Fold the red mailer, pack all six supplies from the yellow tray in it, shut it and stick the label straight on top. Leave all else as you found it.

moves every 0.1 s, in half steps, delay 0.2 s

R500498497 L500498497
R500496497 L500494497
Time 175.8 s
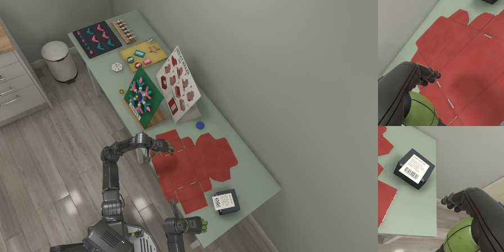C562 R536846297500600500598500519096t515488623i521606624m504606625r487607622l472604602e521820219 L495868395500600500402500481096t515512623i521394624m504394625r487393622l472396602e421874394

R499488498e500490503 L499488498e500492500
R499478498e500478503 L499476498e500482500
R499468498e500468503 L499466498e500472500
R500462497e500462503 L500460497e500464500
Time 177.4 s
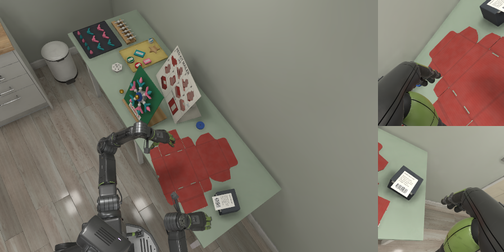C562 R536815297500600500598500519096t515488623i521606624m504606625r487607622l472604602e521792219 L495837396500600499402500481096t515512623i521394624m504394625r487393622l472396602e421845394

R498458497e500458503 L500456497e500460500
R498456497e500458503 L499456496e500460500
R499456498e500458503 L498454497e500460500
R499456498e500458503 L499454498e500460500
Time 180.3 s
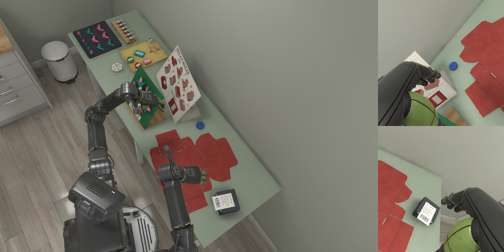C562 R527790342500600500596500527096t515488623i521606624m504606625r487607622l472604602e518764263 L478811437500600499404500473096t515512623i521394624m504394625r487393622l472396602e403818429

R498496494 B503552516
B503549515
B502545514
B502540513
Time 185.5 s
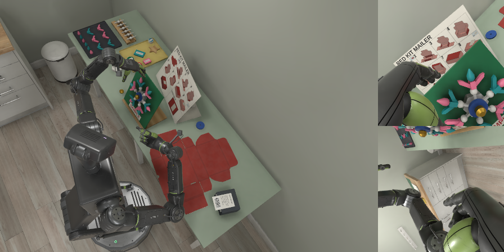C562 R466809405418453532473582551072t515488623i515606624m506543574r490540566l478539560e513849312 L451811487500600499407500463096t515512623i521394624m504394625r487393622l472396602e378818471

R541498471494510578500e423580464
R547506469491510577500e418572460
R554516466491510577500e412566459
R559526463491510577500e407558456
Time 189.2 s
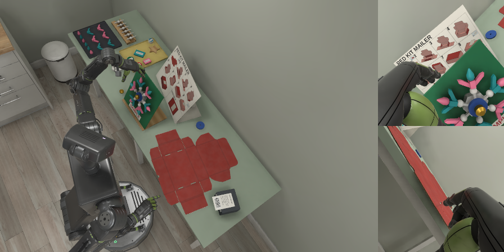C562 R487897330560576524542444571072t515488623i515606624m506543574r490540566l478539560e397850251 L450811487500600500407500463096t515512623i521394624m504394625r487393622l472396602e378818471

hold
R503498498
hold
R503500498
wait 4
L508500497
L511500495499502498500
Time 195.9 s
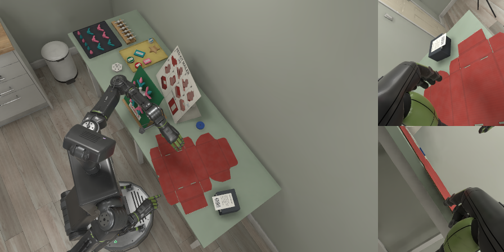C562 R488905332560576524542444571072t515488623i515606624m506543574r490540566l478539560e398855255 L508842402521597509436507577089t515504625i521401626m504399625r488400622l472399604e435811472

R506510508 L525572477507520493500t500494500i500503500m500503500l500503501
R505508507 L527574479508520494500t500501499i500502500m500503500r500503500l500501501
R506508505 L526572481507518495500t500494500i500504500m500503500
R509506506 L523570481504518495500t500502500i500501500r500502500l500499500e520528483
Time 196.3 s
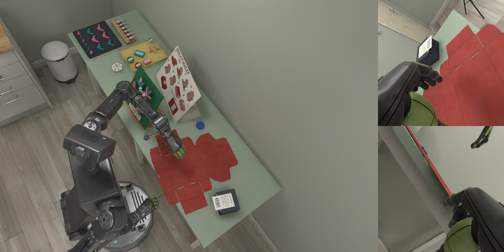C562 R489908334560576524542444571072t515488623i515606624m506543574r490540566l478539560e399858257 L514859397527596510448505585082t515500625i521404625m504403625r488403622l472404606e440819469

R512506506 L520566483504514495500
R512508506 L517562486503510498500
R511506505 L512556489503506498500
R510506503 L507552495502504499500
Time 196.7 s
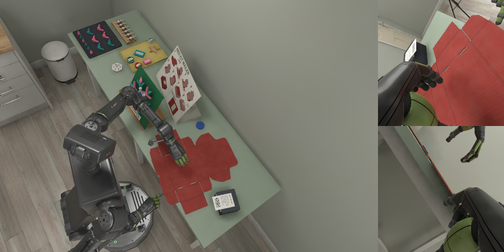C562 R491910336560576524542444571072t515488623i515606624m506543574r490540566l478539560e401860258 L520875393531594510460503591079t515500625i521406625m504406625r488405621l473404607e445826465

R511506505 L502550499
R512506506 L500548500
R511504505 L499538498
R507502503 L499528498
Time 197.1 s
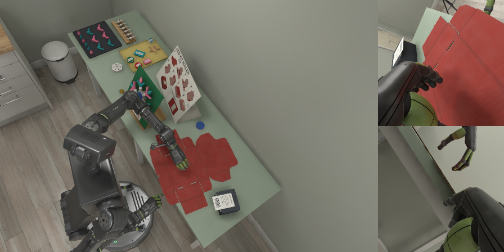C562 R494912337560576524542444571072t515488623i515606624m506543574r490540566l478539560e403863259 L522887392532594511463502593080t515501625i521406625m504406625r488405621l473405607e446832462

R503500500 L500512500
R500500500
L500498500
hold
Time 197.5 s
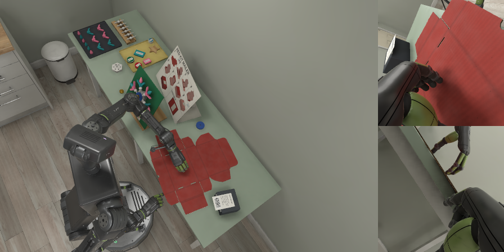C562 R495913337560576524542444571072t515488623i515606624m506543574r490540566l478539560e405864259 L522893392532594510463502593080t515501625i521406625m504406625r488405621l473405607e446835461

hold
hold
hold
R497498500
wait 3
L500500500
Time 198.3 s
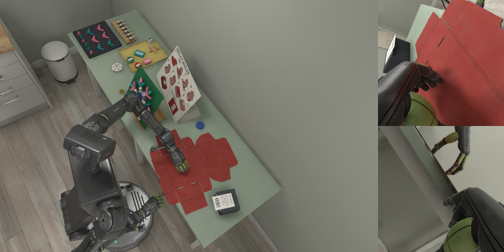C562 R495913338560576524542444571072t515488623i515606624m506543574r490540566l478539560e405864260 L522893392532594510463502593080t515501625i521406625m504406625r488405621l473405607e446835461

L498502501
L498504501
L500504500
L500504500
L500504500
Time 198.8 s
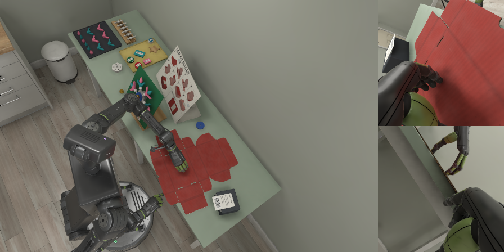C562 R495913338560576524542444571072t515488623i515606624m506543574r490540566l478539560e405864260 L522894392532594510463502593080t515501625i521406625m504406625r488405621l473405607e445836461

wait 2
R500494500 Li501499500
R497488500
R498482501
R500478503 Lt500499500
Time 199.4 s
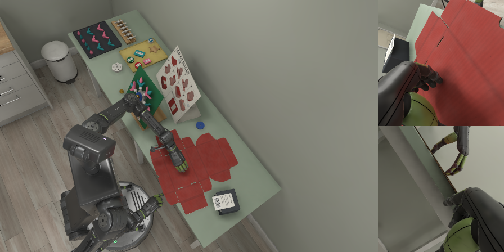C562 R495912338560576524542444571072t515488623i515606624m506543574r490540566l478539560e405864259 L522894392532594510463502593080t515501624i521406625m504406625r488405621l473405607e446836461

R501476504
R501476504
R506474505
R508472504
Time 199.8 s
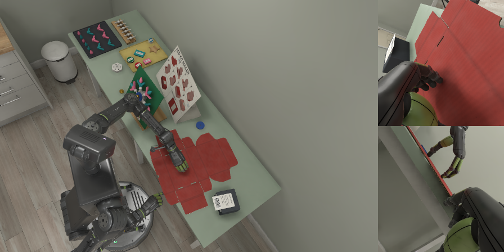C562 R495908338560576524542444571071t515488623i515605624m506543574r490540566l478539560e404863259 L522894392532594511463502593080t515501624i521406626m504406625r488405621l473405607e446836461

R508472504i500504499 Li501499500
R505474504
R506474505i499507498
R509474506i499508497
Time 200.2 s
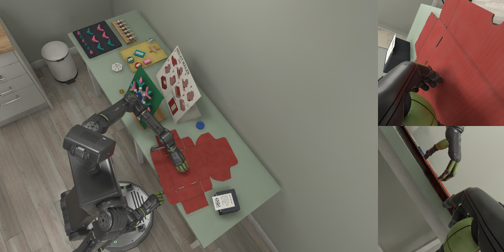C562 R496903339560577524542444571070t515488623i516601625m506543574r490540566l478539560e405863258 L522894392532594510463503593080t514501624i520406625m504406625r488405621l473405607e446836461

R511474505
R515472507i499510496 Lt502499500i502500500
R517474507i500510496
R517476507i500511496 Li503500500
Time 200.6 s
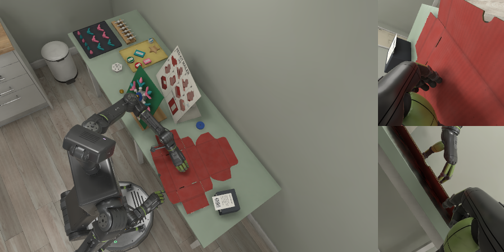C562 R497898339560576524542444571070t515488623i515602625m506543574r490540566l478539560e406864257 L522893392533594510462503593081t514501624i520405625m504406625r488405621l473405607e446835461

R520478508i500512496
R521480509i500512495 Lt503498500i503501500
R523482508501500502500
R524484510501500504500 Li504502500
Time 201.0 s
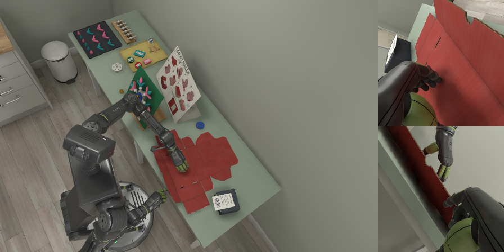C562 R500894340560577524542444571071t515488623i515604624m506543574r490540566l478539560e410866257 L522893392533594510462503593081t514501624i520405625m504406625r488405621l473405607e446835461

R527482510497500507500i500512495 Lt504499501
R527482510495500511500i500513494 Li504504501
R526484513494500512500
R522488514495500513500i499510495 Lt504500500
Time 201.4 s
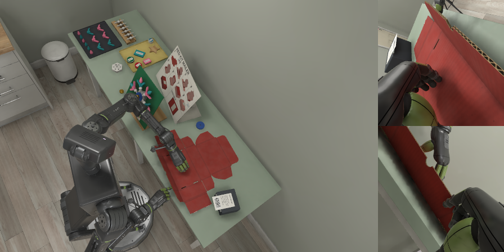C562 R505891342557579523544447572070t515488623i515603625m506543574r490540566l478539560e417870257 L523893392533594510462503593080t513500624i521404624m504406625r488405621l473405607e446835461

R518492512497500510500 Li501503501
R515496507497500507500 Li500503501
Ri499508496 Lt503501500
hold
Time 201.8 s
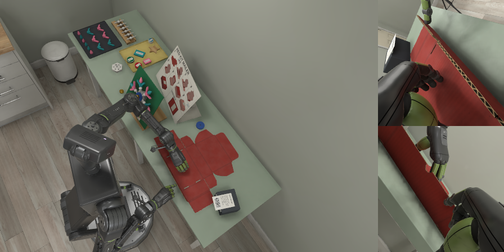C562 R509889344550584521548453574073t515488623i515607623m506543574r490540566l478539560e427875259 L522894392533594510463503593079t515500624i523405625m504406625r488405621l473405607e446836461

R503500500 Li499503500
Ri499506497
hold
Ri499505498
R498506501500502497500 L498506501500500503500
R493512505501502494500i499504498 L497506502497500507500
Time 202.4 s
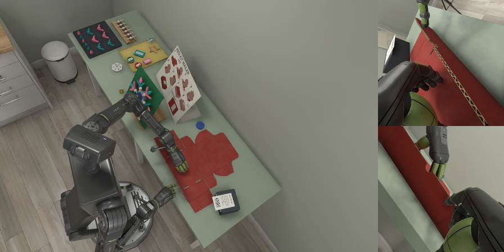C562 R510889345549585520549454574073t515488623i515608623m506543574r490540566l478539560e429876259 L522894392532594510463503593079t515500624i522406625m504406625r488405621l473405607e446836461

R485516506503500490500i500502499 L498506504497500510500t502500501
R477520509505500489500i501501500 L500508503496500512500i500501501
R474518511505500489500i501501500 L501508504495498513500
R476514515503500493500i501500500 L501510504495498513500t503501500
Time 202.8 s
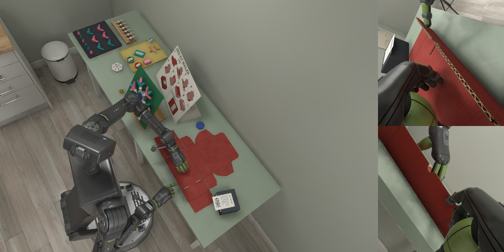C562 R509890345553582521547451573073t515488623i514609622m506543574r490540566l478539560e425875260 L522894392529595509463503593079t515500624i521407625m504406625r488405621l473405607e446835460

R479512519502500496500 L501512504496500515500t502499500i500501500m500501500
R482508523 L501512504494500516500t501493501i500504500m500503500
R480508524i500502499 L501514504495500513500t501486501i500507500m500504500e511498492
R480506524 L502514503495500513500t501485501m500504500
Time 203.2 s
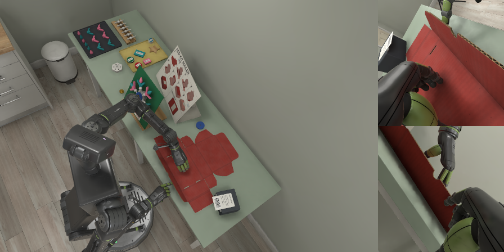C562 R503894348557578524544446572072t515488623i515606623m506543574r490540566l478539560e416873263 L522894392520598506463502593078t514500625i521407626m504406625r488405621l473405607e449834459

R485504520 L501516502495500511500t501488500i500505500m500501500
R490504514i500501500 L500516500496500508500t501492500i500502500m500499500
Ri500499500 L499516498496500505500t501494500i500501500m500498500
R498500501i500497501 Lt502496500i500499500m500498500
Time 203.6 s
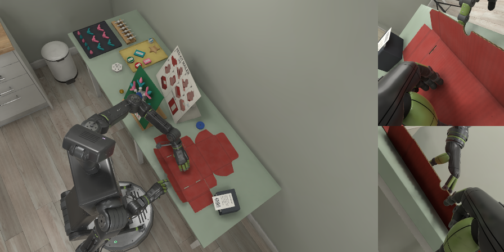C562 R499895353558578524544446572072t515488623i515606623m506543574r490540566l478539560e411872268 L522894392511599503462501592073t514498625i521410626m504410625r488405621l473405607e451833458

Ri500496501 L499516498t502497500m500498500
Ri500496501 Lt502498500i500498500
R503500500i500496501 Lt501499500i500497500
Ri500497501 Lm500499500
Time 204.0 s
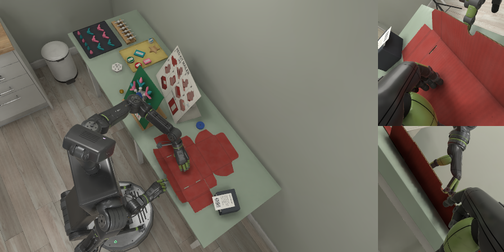C562 R498895354557578524544446572070t515488623i515603624m506543574r490540566l478539560e410872269 L522894392509600502462502592075t514499624i521410626m504408625r488405621l473405607e452834457

Ri500497501 Lt501499501
Ri500502500
Ri500506499 Lt501499501
Ri500508498 Li500498500
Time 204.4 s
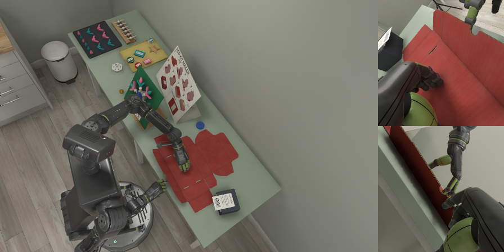C562 R498895354557578524544446572068t515488623i516598625m506543574r490540566l478539560e410872269 L522894392509600502462502592077t514500624i521409626m504406625r488405621l473405607e452834457

Ri500507498
Ri500506498
Lt502496500i501500500
Ri499505498 Lt502494500i500501500m500501500
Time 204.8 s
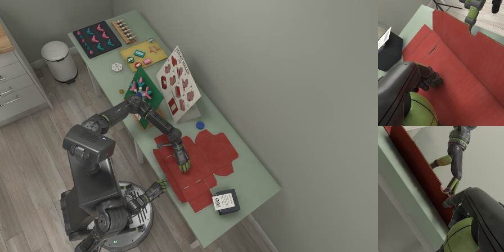C562 R498896354557579524544446572070t515488623i516603625m506543574r490540566l478539560e410872269 L523894392509600502462501592078t514500625i521408626m504406625r488405621l473405607e452834457

hold
Lt501495501i500501500
Ri500504498 Lt501497501i500501500
Lt501498501i500499500m500499500
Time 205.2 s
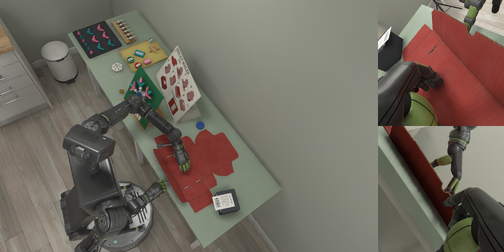C562 R498896354557579524544446572072t515488623i515605624m506543574r490540566l478539560e410872269 L523894392509600502462502592078t514500624i521408626m504407625r488405621l473405607e452834457

R504496502498500501500 Li500499500
R507494503 Lt501498500
R512492506498500504500 Lt501499500
R516490508499500506500
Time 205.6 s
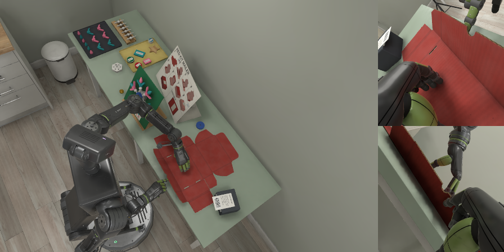C562 R499895354557579523544447572071t515488623i515604624m506543574r490540566l478539560e410873270 L523894392509600502462501592078t514500625i521408626m504407625r488405621l473405607e452834457

R519486509497500507500i499507497
R517484507497500507500e537522503
R517486507496500508500i499508497e544524503
R520486508497500510500e548522505
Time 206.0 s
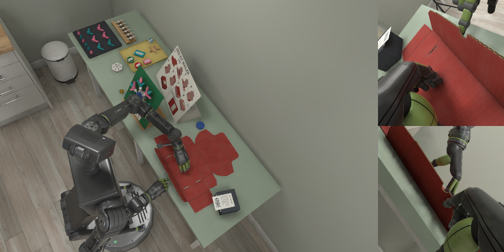C562 R501893355554581522546449573071t515488623i516603625m506543574r490540566l478539560e415875271 L522894392509600502462501592078t513500624i521408626m504406625r488405621l473405607e452834457

R521486509496502512500i499508497e551520510
R520486511496502512500e555520512
R521488512495500511500i498507497e558520515
R524488513496500512500e558518520
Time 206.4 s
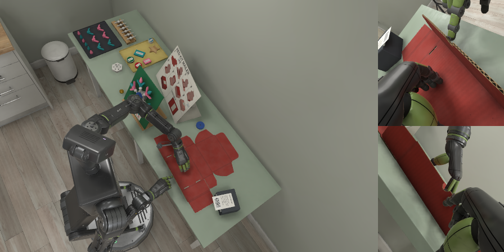C562 R504891357548585520549455574071t515488623i516605624m506543574r490540566l478539560e425880272 L522894392509600502462502592078t513500624i520408626m504406625r488405621l473405607e452834457

R524490513495502513500i498508496e555516525
R523494511495502513500e547514528
R522498514495500511500e546512524
R521502512495500511500e547508518
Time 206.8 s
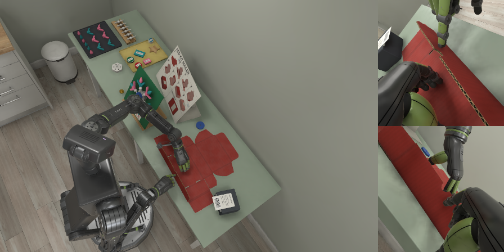C562 R508889359540590517553462576072t515488623i515606623m506543574r490540566l478539560e436884275 L523894392509600502462502592078t513501624i521408626m504406625r488405621l473405607e452834457

R519502509e543504509
R515500507497502507500e535500505
Re522500504
R507500503
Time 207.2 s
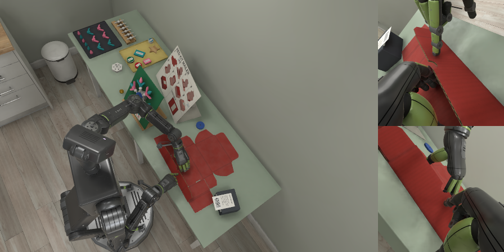C562 R511889361534593514555468577072t515488623i515605624m506543574r490540566l478539560e446885279 L523894392509600502462502592079t514501624i521408626m504406625r488405621l473405607e452834457

hold
R503502500500500500500i500507497
hold
hold
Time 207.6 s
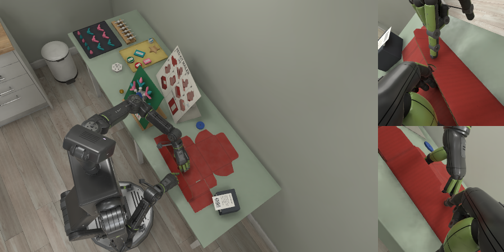C562 R512889362533594514556469577072t515488623i514606624m506543574r490540566l478539560e449885279 L523894392509600502462502592079t514501624i521408626m504406625r488405621l473405607e452834457

R496498498500500497500
R490496493501500494500
R484498487503500490500i501505498
R477500485505500487500
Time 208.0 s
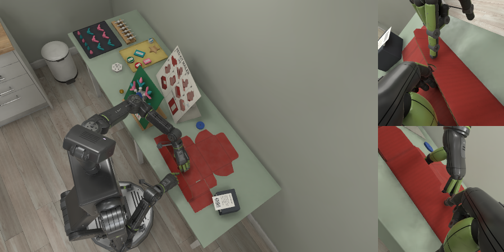C562 R512889362534593514555468577073t515488623i514607623m506543574r490540566l478539560e448885278 L523894392509600502462502592079t514501624i521408626m504406625r488405621l473405607e452834457

R472502485507500485500i501503499
R472504485506500488500i500502499
R475500486i501500500
R478494486498500501500i500499500
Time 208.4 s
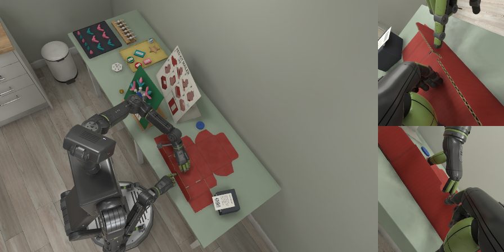C562 R507888359542589518552460576074t515488623i515610622m506543574r490540566l478539560e439883272 L523894392509600502462502592079t514501624i521408626m504406625r488405621l473405607e452834457

R479492488495502506500i500499500
R483490490496502508500i499499500
R491494494497500507500i499499501
R498498497
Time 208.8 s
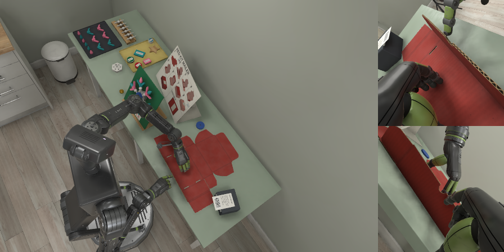C562 R502888356543589517552460575073t515488623i516608623m506543574r490540566l478539560e433881268 L523894392509600502462502592079t514501624i521408626m504406625r488405621l473405607e452834457

hold
Ri500499500
hold
hold
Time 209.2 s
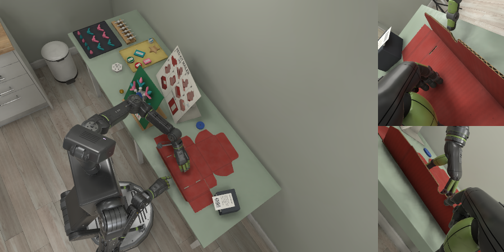C562 R500887355540590516553462576072t515488623i515607623m506543574r490540566l478539560e433881268 L523894392509600502462502592079t514501624i521408626m504406625r488405621l473405607e452834457

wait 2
R501500502i500499500
Ri500498500
Ri500497501
Ri500500501
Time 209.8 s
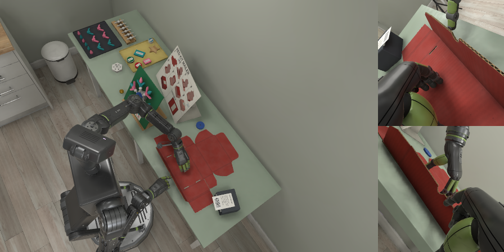C562 R500887355540590516553462576071t515488623i515605623m506543574r490540566l478539560e433881268 L523894392509600502462502592079t514501624i521408626m504406625r488405621l473405607e452834457

Ri500502500
Ri500503499
Ri500503499
R500502500502500499500
